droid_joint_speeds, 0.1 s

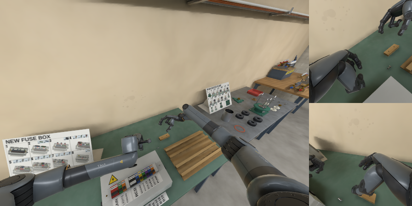R joints 39 44 -30 58 108 -60 -16, 651 -231 967, -26 66 -71, 93 37 0, 66, tips 17 8 124, 28 90 125, 6 91 125, -13 40 66. L joints 52 36 -82 101 19 -60 99, 553 -43 944, -2 -24 -97, -100 -1 2, 4, tips 17 -32 107, 25 -61 109, 6 -44 75, -13 -40 67. Torso joints 792. Base. Head -14 34. Camera 136 -22 1565, 80 -20 -56, -25 -97 0

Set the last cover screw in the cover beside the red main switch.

[0.01, -0.01, 0.00, -0.03, 0.00, -0.01, -0.01, 0.56, 0.000, 0.037, 0.000, -0.002, -0.020, -0.001, 0.000, -0.038, 0.000, 0.000, 0.000, 0.000, 0.15, -0.80, -0.02, -0.68, 0.04, -0.75, 0.33, 0.96, 0.000, 0.000, 0.000, 0.000, 0.000, 0.000, 0.000, 0.000, 0.000, 0.000, 0.000, 0.000, 0.000, 0.000, 0.000, 0.00, 0.00, 0.00]
